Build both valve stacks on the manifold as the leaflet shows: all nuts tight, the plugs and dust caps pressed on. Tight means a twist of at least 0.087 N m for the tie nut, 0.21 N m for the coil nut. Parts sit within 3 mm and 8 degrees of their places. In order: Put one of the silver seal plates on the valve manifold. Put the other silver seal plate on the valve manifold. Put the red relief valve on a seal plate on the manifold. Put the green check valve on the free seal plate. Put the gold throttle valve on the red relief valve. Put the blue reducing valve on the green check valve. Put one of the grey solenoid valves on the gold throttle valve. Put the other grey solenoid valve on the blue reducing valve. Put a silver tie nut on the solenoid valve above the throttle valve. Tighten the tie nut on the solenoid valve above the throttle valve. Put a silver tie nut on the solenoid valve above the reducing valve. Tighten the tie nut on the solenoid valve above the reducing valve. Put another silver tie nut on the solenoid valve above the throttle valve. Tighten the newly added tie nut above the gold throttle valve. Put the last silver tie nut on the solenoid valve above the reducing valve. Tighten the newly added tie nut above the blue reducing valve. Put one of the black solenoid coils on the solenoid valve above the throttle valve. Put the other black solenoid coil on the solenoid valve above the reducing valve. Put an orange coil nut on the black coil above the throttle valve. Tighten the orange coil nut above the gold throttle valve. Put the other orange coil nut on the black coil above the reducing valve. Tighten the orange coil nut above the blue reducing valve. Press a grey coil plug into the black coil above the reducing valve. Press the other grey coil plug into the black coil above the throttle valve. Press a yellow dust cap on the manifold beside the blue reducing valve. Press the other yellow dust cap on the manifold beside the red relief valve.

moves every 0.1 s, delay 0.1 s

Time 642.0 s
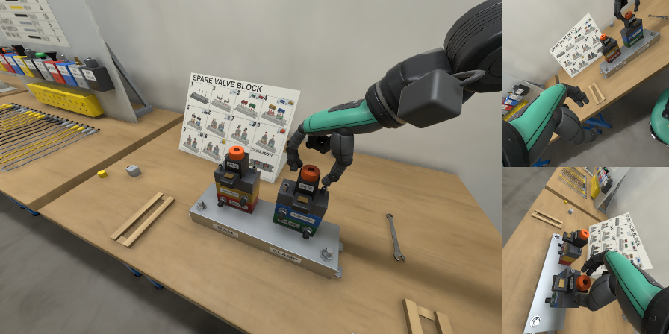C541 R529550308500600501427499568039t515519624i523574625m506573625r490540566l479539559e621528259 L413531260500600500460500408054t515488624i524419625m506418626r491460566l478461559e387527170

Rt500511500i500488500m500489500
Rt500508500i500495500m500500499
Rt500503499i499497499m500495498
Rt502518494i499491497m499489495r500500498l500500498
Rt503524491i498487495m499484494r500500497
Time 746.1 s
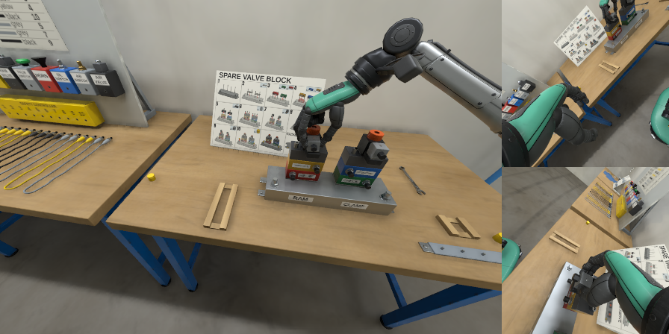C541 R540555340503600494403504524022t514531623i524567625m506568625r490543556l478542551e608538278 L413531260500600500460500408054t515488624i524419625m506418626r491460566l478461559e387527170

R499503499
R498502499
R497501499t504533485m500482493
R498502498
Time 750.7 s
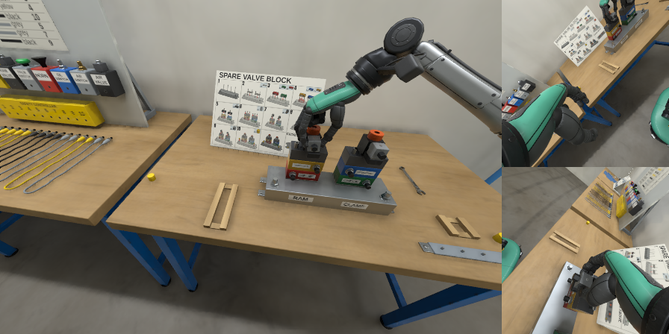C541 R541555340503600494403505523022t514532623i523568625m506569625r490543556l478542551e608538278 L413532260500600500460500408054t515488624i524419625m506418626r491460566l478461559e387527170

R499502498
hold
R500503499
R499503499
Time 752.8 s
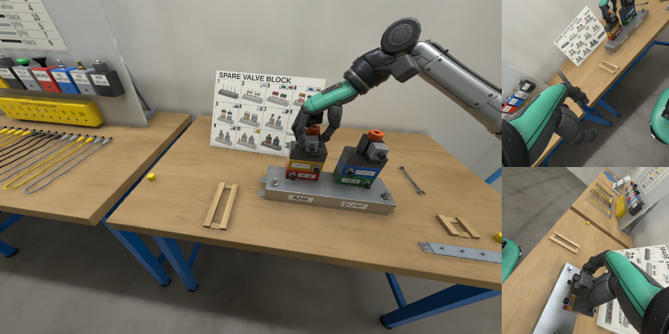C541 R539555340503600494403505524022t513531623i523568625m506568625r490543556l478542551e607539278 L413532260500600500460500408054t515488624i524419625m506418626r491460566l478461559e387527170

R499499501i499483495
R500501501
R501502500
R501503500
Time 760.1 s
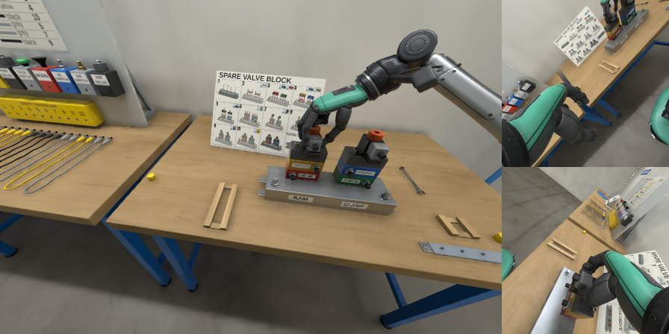C541 R541555340489599496403490520022t514532622i524568625m507570625r490543556l478542551e610542274 L413532260500600500460500408054t515488624i524419625m506418626r491460566l478461559e387527170

R498501500
R499501501
R500500502
R500501502
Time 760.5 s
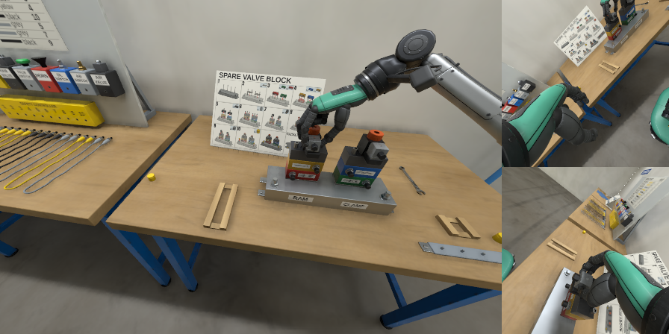C541 R541555340489599496403490520022t514532623i524568625m507569625r490543556l478542551e610542275 L413532260500600500460500408054t515488624i524419625m506418626r491460566l478461559e387527170

R500502501t504533485m498482493
R500503500
hold
R500504500
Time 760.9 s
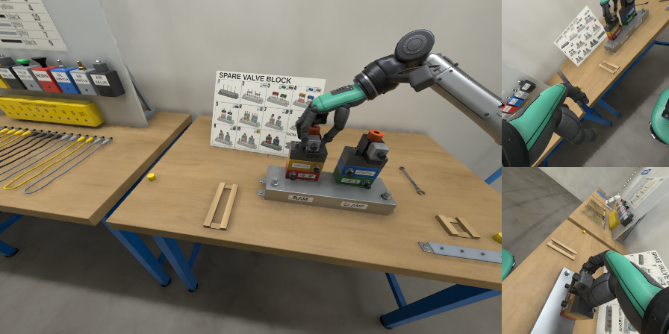C541 R541555340489599496403490520022t514532623i524568625m506569625r490543556l478542551e610542275 L413532260500600500460500408054t515488624i524419625m506418626r491460566l478461559e387527170

R501503501
R502502502
R502502502
R503502501
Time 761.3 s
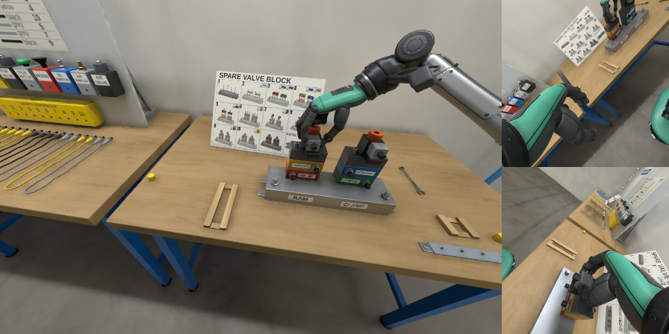C541 R541555341489599496402490520022t514532623i524568625m506569625r490543556l478542551e610542275 L413532260500600500460500408054t515488624i524419625m506418626r491460566l478461559e388527170

R503501500
R503501500
R502501499
R501500498
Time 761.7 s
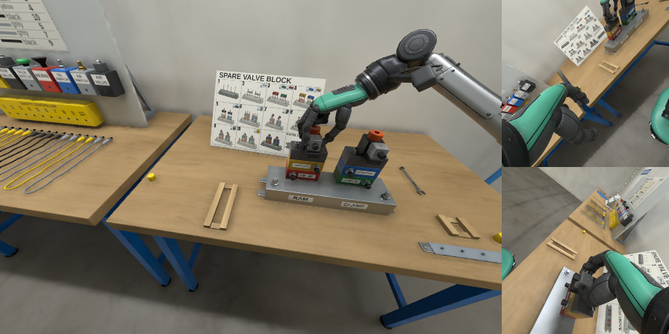C541 R542555340489599496402490520022t514532623i524568625m506569625r490543556l478542551e610542275 L413532260500600500460500408054t515488624i524419625m506418626r491460566l478461559e387527170

R500501498
R499502498
R499502499
R499503500
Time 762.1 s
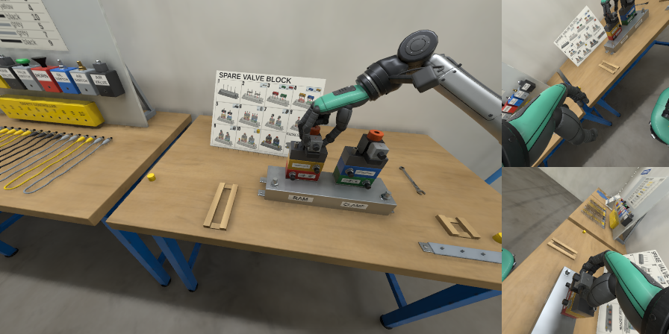C541 R542555340489599496403490520022t513532623i524568625m506569625r490543556l478542551e611542274 L413532260500600500460500408054t515488624i524419625m506418626r491460566l478461559e387527170

R500503500
R500504500t504532485m500482493
hold
hold
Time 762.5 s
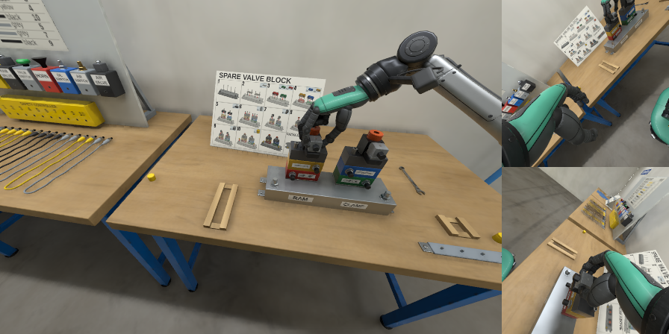C541 R542556340489599496403490520022t513532622i524568625m506569625r490543556l478542551e611542274 L413532260500600500460500408054t515488624i524419625m506418626r491460566l478461559e387527170

R499503500
R499504500
R500505500
R500507500
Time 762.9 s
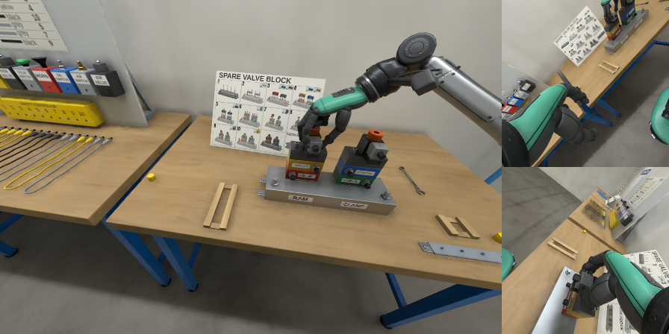C541 R542556340489599496403490520021t512532622i524567625m506569625r490543556l478542551e611543274 L413532260500600500460500408054t515488624i524419625m506418626r491460566l478461559e387527170

R499508500
R499509500499500500500
R500510501
R500511501499500500500
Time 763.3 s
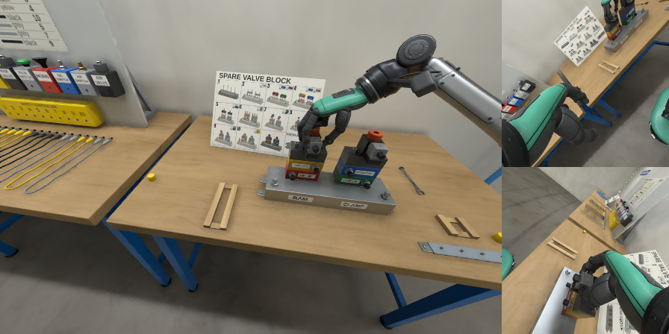C541 R542556340488599496403489520021t512532622i524567625m506569625r490543556l478542551e611543274 L413532260500600500460500408054t515488624i524419625m506418626r491460566l478461559e387528170

hold
R499511500499501500500t507532486i497482494m499481492
R499512500
R500501502500500500500
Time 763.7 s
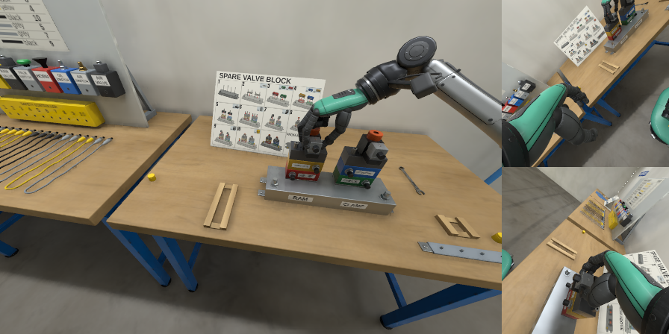C541 R542557340487599497403488521021t512532622i524567625m507569625r490543556l478542551e612543274 L413532260500600500460500408054t515488624i524419625m506418626r491460566l478461559e387528170

hold
hold
hold
hold
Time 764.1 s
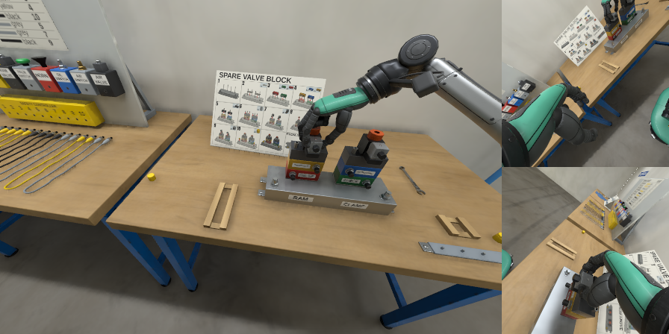C541 R542556340488599497403488520022t513532623i524567625m507569625r490543556l478542551e611543274 L413532260500600500460500408054t515488624i524419625m506418626r491460566l478461559e387527170

R500500501500500500500
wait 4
R500500500500500500500
hold
hold
hold
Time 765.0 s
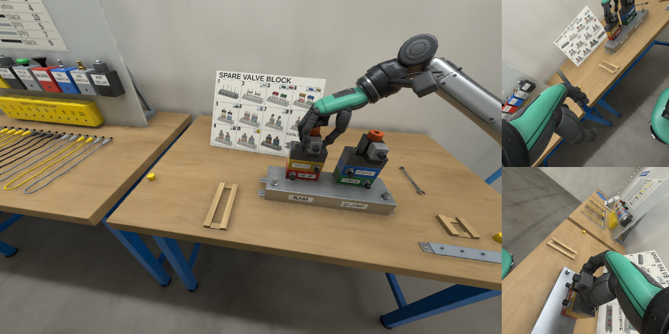C541 R542556340488599497403489520023t512531623i524568625m506569625r490543556l478542551e611543274 L413532260500600500460500408054t515488624i524419625m506418626r491460566l478461559e387527170

Rt503520493i499489497m499488496
Rt500504499i500498499m500498499
Rt500499500i500501500m500501500
Rt500499500i500502500m500501500
Rt500498500i500502500m500502500
Rt500498500i500502500m500502500
Rt501490501i500507500m500507500r500499502l500499502
Rt502490501i500506500m500506500r500497504l500499503
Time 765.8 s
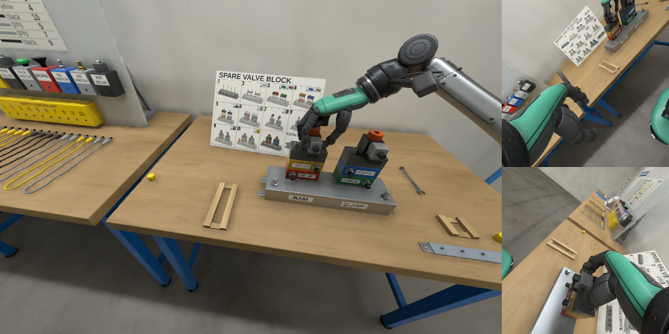C541 R542556340488599497403489520028t512528623i524570625m507572625r490543556l478542551e611543273 L413532260500600500460500408054t515488624i524419625m506418626r491460566l478461559e387527170

Ri500504500m500503500r500498506l501497504
Rm500499500r500499504l501499505
hold
Rt501499500r500500502l500500503
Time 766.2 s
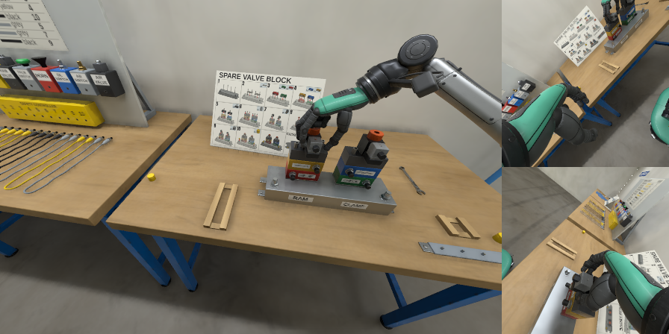C541 R542556340488599497403489520043t514519624i524576625m507576625r490541562l479539556e611543273 L413532260500600500460500408054t515488624i524419625m506418626r491460566l478461559e387527170

Rr500500502
Rr500500502l500500502
Rr500500502
Rt500504500i500496500m500495500r500500502 L500500500
Rt500509500i500490500m500490500l501500501
Rt500511500i500488500m500488500
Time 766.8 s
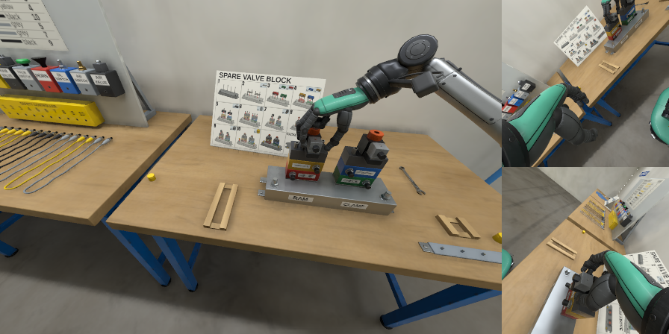C541 R542556340488599497403489520039t515520624i524574625m507573625r490540565l478539559e611543273 L413532260500600500460500408054t515488624i524419625m506418626r491460566l478461559e387527170

Rt500510501i500495500m500498500
Rt500502500i499500500m500501499
Rt500501499i499496499m499495498
Rt502515495i498488497m499486496r500500498l500500498
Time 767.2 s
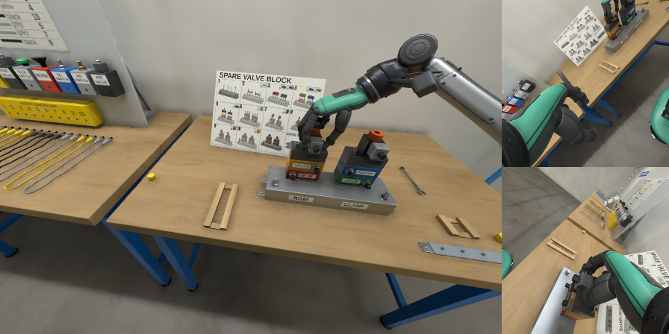C541 R542556340488599497403489520027t515528625i524568626m507570626r490540566l479539560e611543274 L413532260500600500460500408054t515488624i524419625m506418626r491460566l478461559e388527170

Rt503529489i498481494m499480493r500500497
R501500500500501500500t504534485i498480493m499479491l501500497
R501501500500503500500r500500497
R500501500500505500500t504534485r500500497l501500498
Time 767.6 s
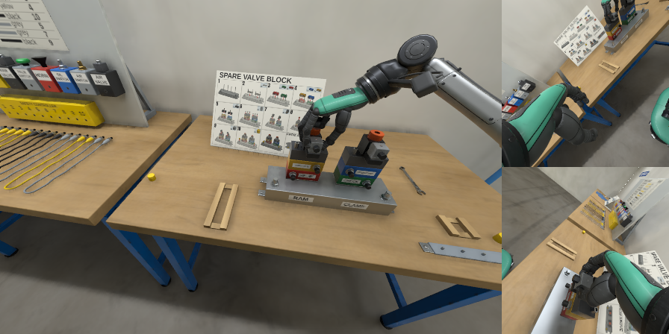C541 R541556340488599497403489521022t515529624i524565625m506567626r490540563l479539557e612543273 L413532260500600500460500408054t515488624i524419625m506418626r491460566l478461559e388527170

R499501500500506500500i497481493m499480491l500500498
R499502501500506500500t505532486i497482494r500500497l500500498
R499502501500505501500t506531487i497483494m499481492l500500498
Rt506530488i497485495m499482493r500501497l500501498
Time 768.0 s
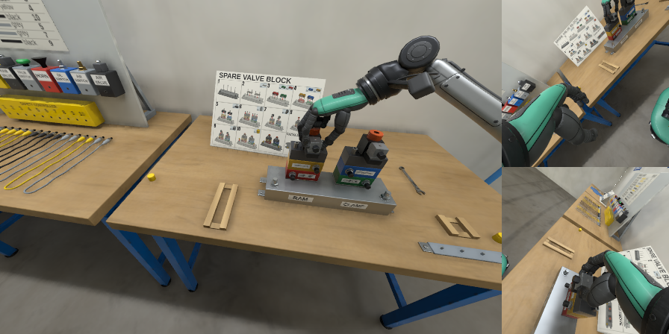C541 R541556340488599498405489528022t513529624i525564625m507567626r490540560l479539555e613543272 L413532260500600500460500408054t515488624i524419625m506418626r491460566l478461559e387527170

Rt506529489i497486495l500501498
R499501501500501500500t507528489m499483493r500501498l500501498
Rt507527490i497487496r500501498
Rl500501499
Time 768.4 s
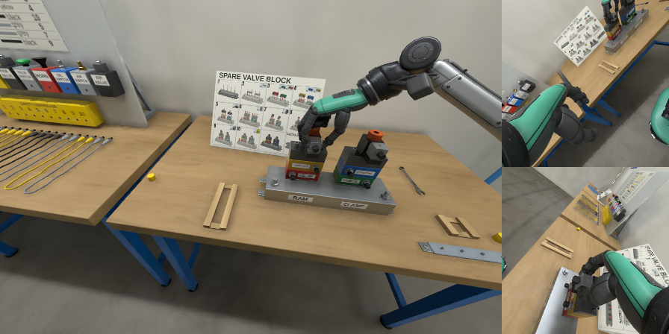C541 R541556340487599498405488530022t513528624i524564625m507567626r490541557l478541552e613543272 L413532260500600500460500408054t515488624i524419625m506418626r491460566l478461559e387527170

Rt507527490m498484493r499501499l500501499
hold
R500500500500500500500
hold
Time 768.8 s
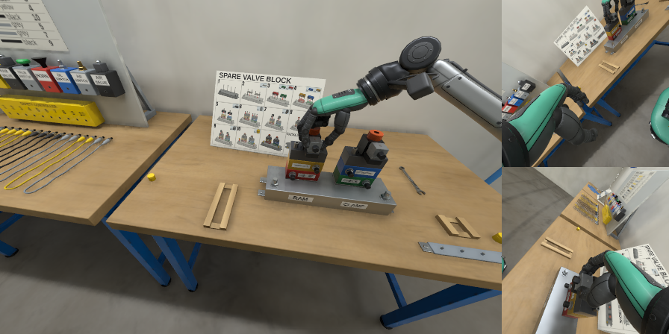C541 R541556340488599498405489530022t513528624i523564625m507567626r490542556l478542551e613543272 L413532260500600500460500408054t515488624i524419625m506418626r491460566l478461559e387527170

R500500501t508526491m499484494r500501500
hold
R500500500500500500500
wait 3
Rt506521493i499490497m499487495
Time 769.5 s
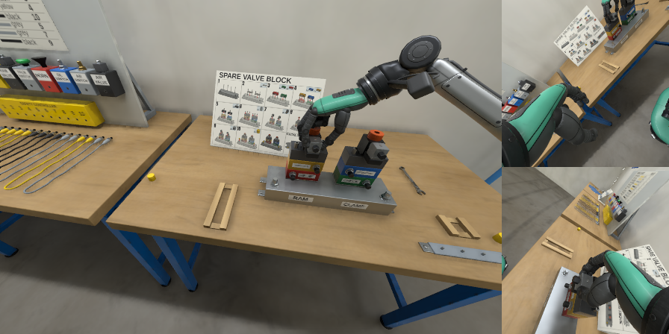C541 R541556340488599498405489529023t513528624i524564625m507567626r490543556l478542551e613543272 L413532260500600500460500408054t515488624i524419625m506418626r491460566l478461559e387527170

Rt503508498i500496499m500495498
Rt500499500i500501500m500501500
Rt500499500m500501500
Rt500499500i499502500m500502500
Rt500498500i500502500m500502500
Rt501495500i500505500m500505500r500500501l500500501
Rt501491500i500509500m500508499r500499502l501498503
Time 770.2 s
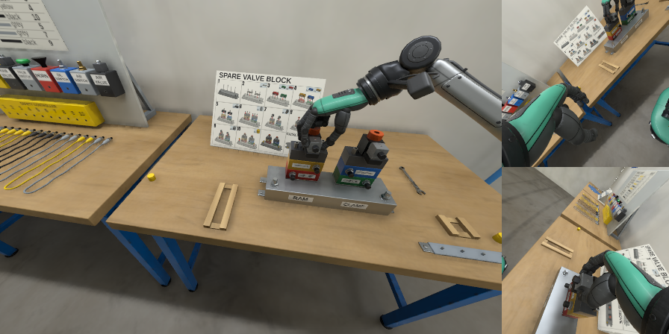C541 R541556340488599498405489529029t513525624i523567626m507570626r490543556l478542551e613543272 L413532260500600500460500408054t515488624i524419625m506418626r491460566l478461559e387527170

Rm500505500r500498506l501498505
Rt501496501m500502500r500499504l500499503
Rl500500502
Rr500500502l500500502
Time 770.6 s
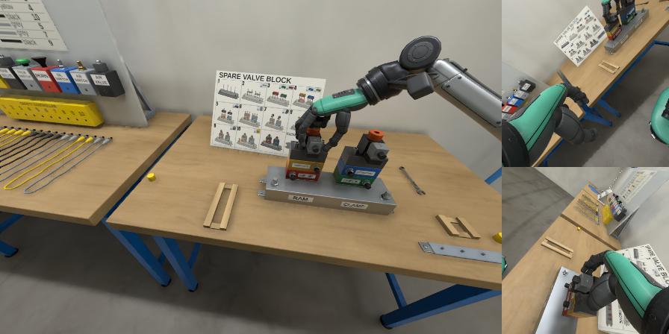C541 R541556340488599498405489529044t514517624i523576626m507576626r490541561l478540555e613543272 L413532260500600500460500408054t515488624i524419625m506418626r491460566l478461559e387527170

hold
Rr500500502
Rr500500502l500500502
R500498500r500500502
R501490500500501500500r500500502
R502481497500502500500t501502500i500499500m500499500r500499502l501499501
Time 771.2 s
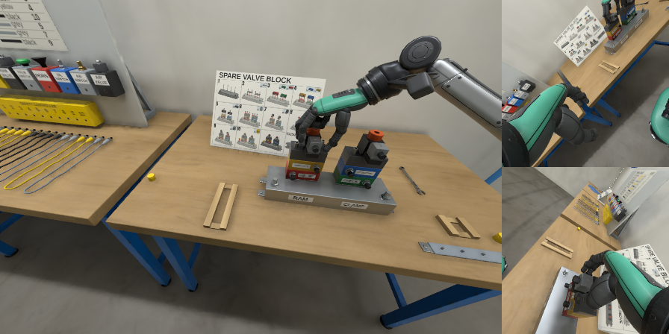C541 R541556340488599498405489529044t514517625i523576626m507576626r490541564l478540559e612542272 L413532260500600500460500408054t515488624i524419625m506418626r491460566l478461559e387527170

R513481483500504500500
R525487466500507499500
R535494455500510499500
R540499451499511499500
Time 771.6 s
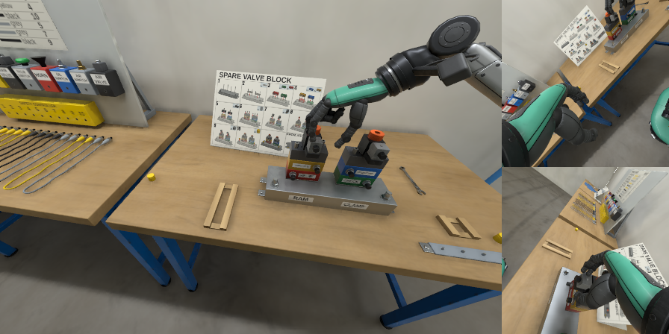C541 R548549331488599500408489537041t515519625i523575626m507575626r490540566l479539559e621538258 L413532260500600500460500408054t515488624i524419625m506418626r491460566l478461559e388527170

R545504455499512499500
R549509462499512498500
R554515474499512498500i500499500e505475433
R557520485498511499500
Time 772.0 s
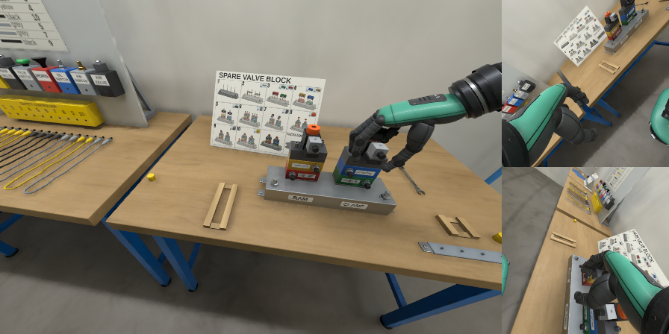C541 R567552314491600502415491552041t515519625i523575626m507575626r490540566l479539559e628527227 L413532260500600500460500408054t515488624i524419625m506418626r491460566l478461559e387527170

R559523492499511499500
R560524495499511498500
R559525496499511498500
R559524496499511498500
